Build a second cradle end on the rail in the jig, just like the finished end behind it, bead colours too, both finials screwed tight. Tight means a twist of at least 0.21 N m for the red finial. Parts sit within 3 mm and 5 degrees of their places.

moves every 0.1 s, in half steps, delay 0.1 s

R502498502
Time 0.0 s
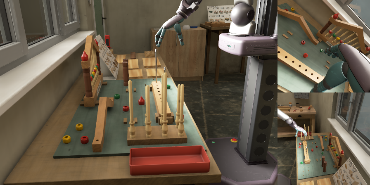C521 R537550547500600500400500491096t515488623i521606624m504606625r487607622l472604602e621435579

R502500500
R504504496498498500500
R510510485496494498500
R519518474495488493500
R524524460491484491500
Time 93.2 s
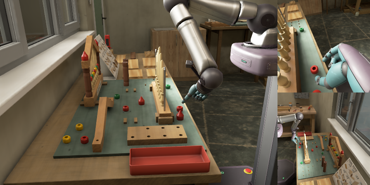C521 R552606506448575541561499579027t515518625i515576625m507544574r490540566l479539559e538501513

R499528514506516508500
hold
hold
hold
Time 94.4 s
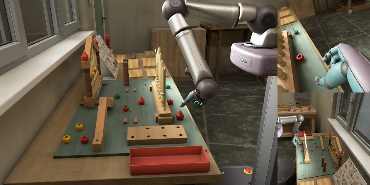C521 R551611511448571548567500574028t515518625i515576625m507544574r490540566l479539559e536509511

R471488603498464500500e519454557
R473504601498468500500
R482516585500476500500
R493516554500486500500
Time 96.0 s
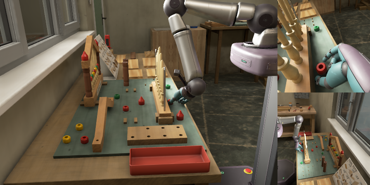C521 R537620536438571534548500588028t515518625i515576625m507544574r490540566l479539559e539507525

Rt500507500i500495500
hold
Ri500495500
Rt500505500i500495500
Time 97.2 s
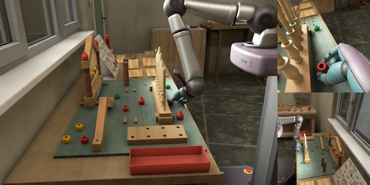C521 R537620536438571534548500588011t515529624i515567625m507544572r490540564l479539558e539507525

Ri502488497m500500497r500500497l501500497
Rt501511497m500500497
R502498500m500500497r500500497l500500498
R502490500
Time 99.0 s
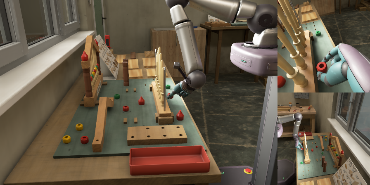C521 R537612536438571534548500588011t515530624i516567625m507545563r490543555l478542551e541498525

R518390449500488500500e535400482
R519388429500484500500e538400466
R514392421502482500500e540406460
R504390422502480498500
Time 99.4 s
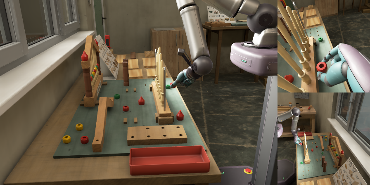C521 R539596530437571531544500590011t515530624i516567625m507545563r490543555l478542551e547482522

R491384428502478498500
R475380439500478498500
R460384448500478500500
R442400453500478500500
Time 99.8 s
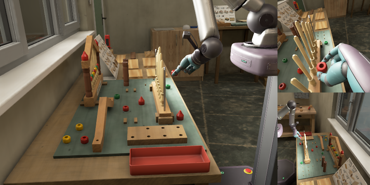C521 R538574515434572523531499595011t515530624i516567625m507545563r490543555l478542551e559463517

R432422457502478500500e566446501
R440458465502482498500e528480503
R457490476502486498500
R478506489500492500500
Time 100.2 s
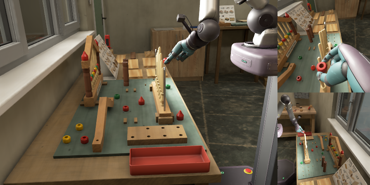C521 R529560508432572515520498598011t515530624i516567625m507545563r490543555l478542551e571451517

hold
hold
hold
hold
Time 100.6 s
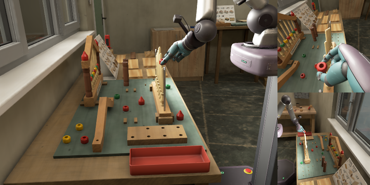C521 R525561506432572512515498599011t515530624i516567625m507545563r490543555l478542551e570453517

R504504504
R506510506
R508520506
R506528506
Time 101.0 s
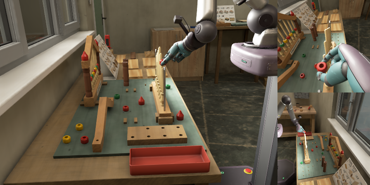C521 R525562506432572512515498599011t515530624i516567625m507545563r490543555l478542551e569453517

R504538504
R502546504
R504562504
R508576504
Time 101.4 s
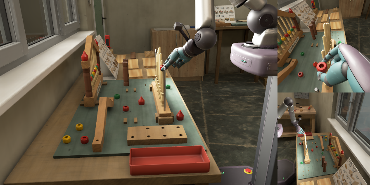C521 R525569507432572512515498599011t515530624i516567625m507545563r490543555l478542551e564458516

R508590502
R506594502e427592487
R502590502e436592489
R502578502
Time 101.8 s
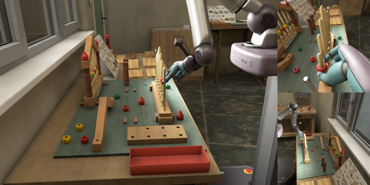C521 R526584507432572512515498599011t515530624i516566625m507545563r490543555l478542551e551471514

R502550502
R504524502
hold
hold
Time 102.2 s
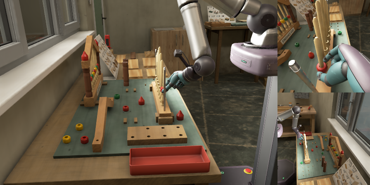C521 R526593507432572512515498599011t515530624i516566625m507545563r490543555l478542551e545482512

Rt502511497i501487496
Rt502508498i501490497
Rt500503499i500497499
Rt499499500i501502500
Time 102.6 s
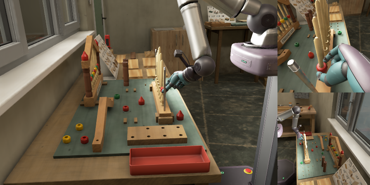C521 R526593507432572512515498599012t517529624i515566625m507545563r490543555l478542551e545482512

Rt499497500i501504501
hold
Ri500502500
Rt500497500m500499504r500498504l500499503
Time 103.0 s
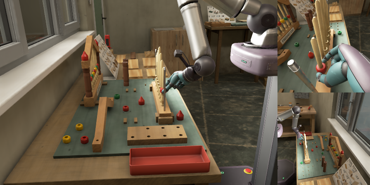C521 R526593507432572512515498599017t516526624i516570626m507545563r490543555l478542551e545482512

Rm500499506
Rm499500506r500498507l501498506
Rm499500506r500500504l500499503
R504496500t499499500m500499505r500500504
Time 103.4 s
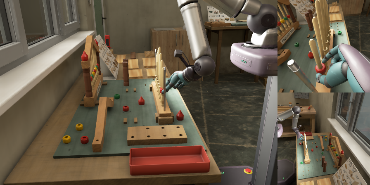C521 R526593507432572512515498599019t516524624i516571625m507544568r490541560l478540554e545482512

R514488499i499500500m500499504r500500502l500500502
R530474495m500500502r500500502
R551458490r500500502
R567442485m500500501l501500502
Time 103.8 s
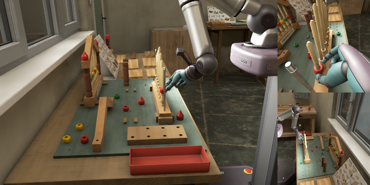C521 R529590507432572512515498599019t515523624i515571625m506543573r490541564l478539558e546481512

R577424476500506500500r500499501
R576406463500512500500r500499501e543432482
R546394450500520502500e555422489
R509388442500526502500t500499500e562420497
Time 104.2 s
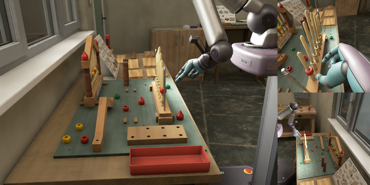C521 R541577502432572515519498598019t515523624i515571625m506543574r490540566l479539559e551471509

R461396442500530502500e556436501
R425410444498532500500t500498500i500502500e536460502
R396432453498534500500e506492498
R380454462498534502500t500497500i500503500e480520491
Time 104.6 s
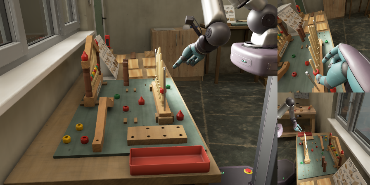C521 R535559492436572526536498593021t515522624i515572625m506543574r490540566l479539559e560460509

R371486474500534502500
R371514484500534502500t500497500i500503500e447562468
R378548500500532504500e440576465
R393574515500530504500t500498500
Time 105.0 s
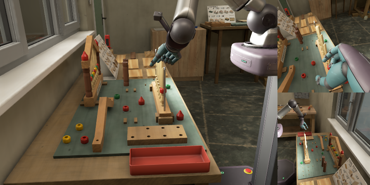C521 R513558488443572539555499583025t514519624i515575625m506543574r490540566l479539559e555465506

R418596534500524504500
R440608547500520502500
R459618554500512502500
R471624557500508502500
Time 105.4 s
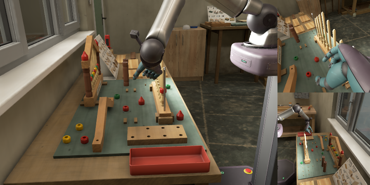C521 R498574494448571548567499574027t514518624i515576625m506543574r490540566l479539559e545481503

R479626559
R481624561
R477616565
R469604567
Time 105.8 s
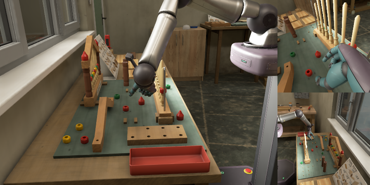C521 R494596504449571549569499572027t514518624i515576625m506543574r490540566l479539559e539496504

R465586558
R466564544
R479538527
hold
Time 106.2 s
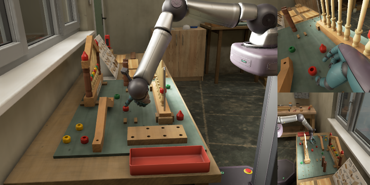C521 R489610512449571549569499572027t514518624i515576625m506543574r490540566l479539559e536508506

hold
hold
R494512510
R485526519
R479538527
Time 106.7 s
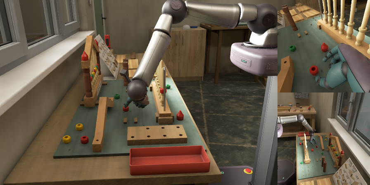C521 R487612514449571549569500573027t514518624i515576625m506543574r490540566l479539559e536511506

R477538527
R481532523
R485524519
R491514512
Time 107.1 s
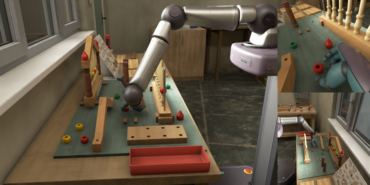C521 R483618518449571549569499572027t514518624i515576625m506543574r490540566l479539559e535517507

hold
hold
Rt500505500i500495500
hold
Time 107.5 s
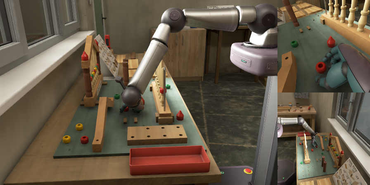C521 R481620520449571549569500572027t515518624i515576625m506543574r490540566l479539559e535519507

Ri500495500
Rt500504500i500495500
Ri500495500
Rt500503500i500495500
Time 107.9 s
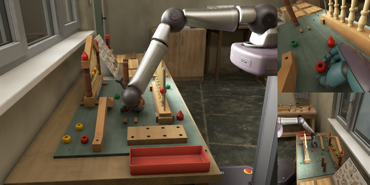C521 R482621520449571549569500573020t515522624i515571625m506543574r490540566l479539559e535519507

Rt500503500i500495500
Rt500503500i500495500
Rt500504500i500495500
Rt500502500i500497499
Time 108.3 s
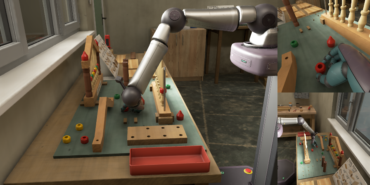C521 R482621520449571549569500573014t515525624i515565626m506543574r490540566l479539559e535519507

Rt500507498i501493497m500500498r500500498l500500499
R502500502t501512497i502488496m500500497r500500497l500500497
Rt501513497m500500497
Rm500500497r500500497l501500497
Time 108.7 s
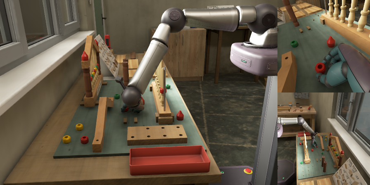C521 R482621520449571549569500573013t515526624i515564625m506543573r490540565l479539559e535519507

Rm500500497r500500497
Ri502488497m500500497l501501498
R502496502m500500497r500500497l500500498
R502486500
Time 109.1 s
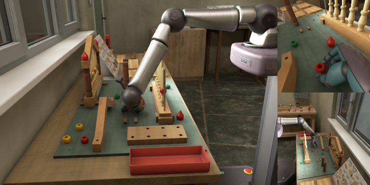C521 R482621520449571549569500573012t515527624i516564625m506544569r490540561l479540555e535519507

R502472500m500500497r500501497l500500498
R502456498
R502450500m500500497r500501498l500501498
R502462500
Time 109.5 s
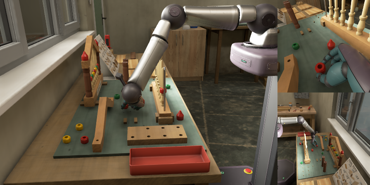C521 R482616520449571549569500573012t515527624i516564625m507544565r490541558l479540552e535516507

R502480500
Rm500501499r500501499l500501499
hold
hold
R503466512500496502500r499502499
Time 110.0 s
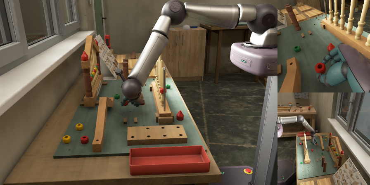C521 R482612520449571549569500572013t515527624i516564625m507544563r490542556l478541551e536512508

R507434526500492502500
R509404554500486502500
R514398579500482500500
R514398597500478498500e546392578
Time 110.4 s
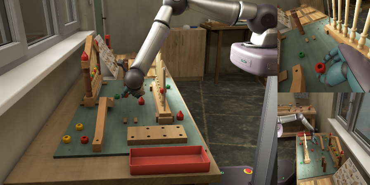C521 R482604523446570547566500575013t515527624i516564625m507545563r490543556l478542551e538503512

R515404603500476498500
R515406603500474500500
R517406601500472500500
R522402597500470500500
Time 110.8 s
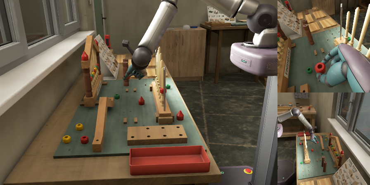C521 R484585542440571537553500585013t515527624i516564625m507545563r490543556l478542551e547484525

R526400595500466500500
R532400590500460500500
R542406586500456500500t502512497i501489497
R560418577500454500500
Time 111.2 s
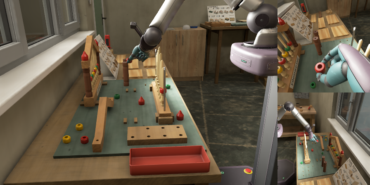C521 R488568558433571523533500594013t515527624i516564625m507545563r490543556l478542551e563465534

R579434568500454502500
R603454559500456502500e627434522
R622474554500458500500e627450528
R628492550500464500500
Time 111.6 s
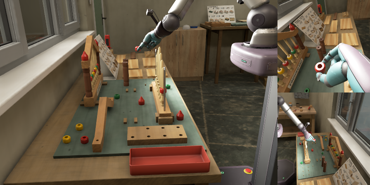C521 R502557569429570505507500600012t516527624i515564625m507545563r490543556l478542551e584451538

R620504546500470500500
R591518534500480500500
R559524523
R528522509
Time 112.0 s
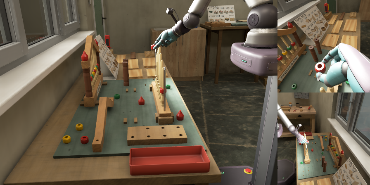C521 R521558576429571493490500600012t516527624i515564625m507545563r490543556l478542551e603447545

hold
R504502500
hold
R502498500
R502500500
R506506498
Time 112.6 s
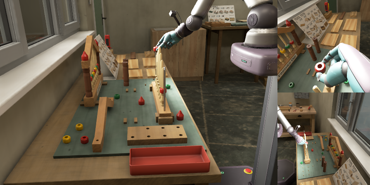C521 R523560577430571493490500599012t516527624i515564625m507545563r490543556l478542551e605448548

R510512496
R510520494
R506526496
R502532498
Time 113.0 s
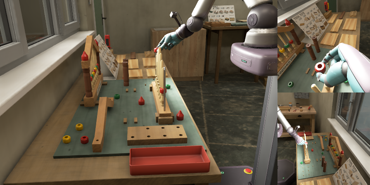C521 R524562577430571493490500599012t516527624i515564625m507545563r490543556l478542551e604449550

R502534498
R502544500
R504556500
R502570500
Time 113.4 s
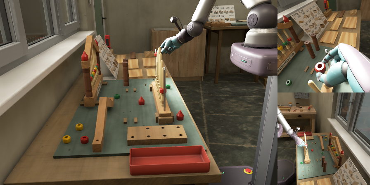C521 R525567576430571493490500599012t516527624i515564625m507545563r490543556l478542551e602454555

R502578500
R502582498e471580563
R504580498
R504576498
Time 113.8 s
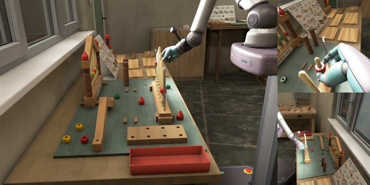C521 R525581576430571493489500599012t516527624i515564625m507545563r490543556l478542551e596466565

R504566498
R502544498
hold
hold
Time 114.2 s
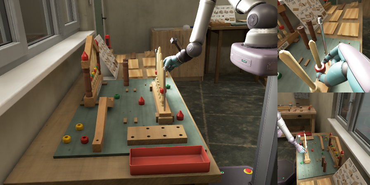C521 R525593576429571493489500599012t516527624i515564625m507545563r490543556l478542551e592478572

hold
Rt500509498i501491497
Rt500503499i500497499
Rt500499500i500501500
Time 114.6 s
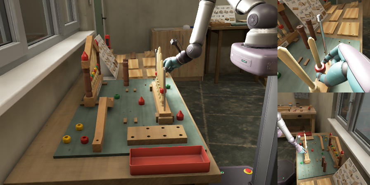C521 R525594576429571493490500599013t516527624i515564625m507545563r490543556l478542551e592478573

Rt500497500i500503500
Rt500496500i500504500
hold
Rt500499500i500504500m500499503r500498502l500499502
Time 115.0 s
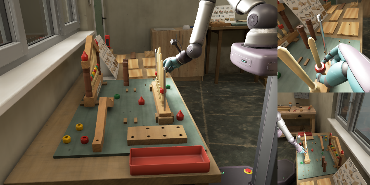C521 R525594576430571493490500599017t516524624i515567625m507545563r490543556l478542551e592478573

Rm500500506r500499504l500499503
Rm500500506r500498507l501498506
Rm500500506l500500504
R502496498m500499505r500500504l500500502
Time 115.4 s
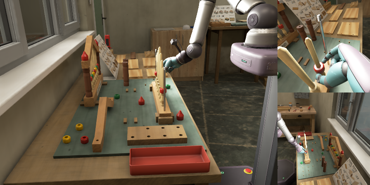C521 R525594576430571493490500599020t516523624i515571625m507544568r490542560l478540554e592478573

R512488499r500500502l500500502
R524478499r500500502
R544464504m500500501
R556462509r500500502l501500501
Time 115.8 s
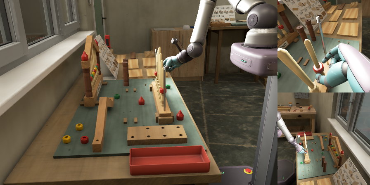C521 R526593576430571493490500599019t516523624i515571625m507543573r490541564l478540557e593477572

R555492525500502500500r500499501l501500501
R548532540500504500500t500496500i500503500
R550564552500508500500l500499501
R559574557500508500500t500495500i500504500
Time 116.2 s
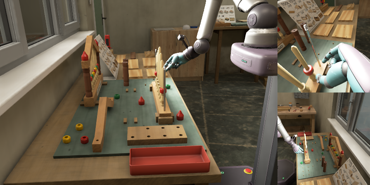C521 R535589579430571493490500600019t516523624i515571625m507543574r490540566l479540559e600474573

R566576555500508500500i500503500
R564576551500508500500e544574544
R548570542
R533558532500506500500
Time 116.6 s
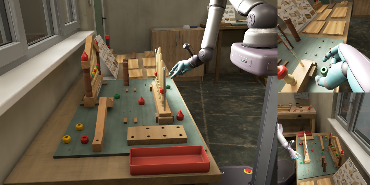C521 R546603590429571497495500600027t515518624i515576625m507543574r490540566l478539559e606486581

R515534519
R508516508
hold
hold
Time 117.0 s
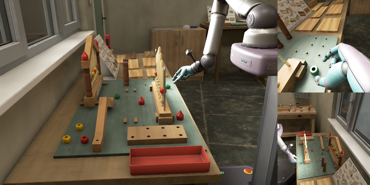C521 R550611594429571498498500600027t515518624i515576625m507543574r490540566l478539559e609494585

R500498498
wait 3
R498498496
hold
hold
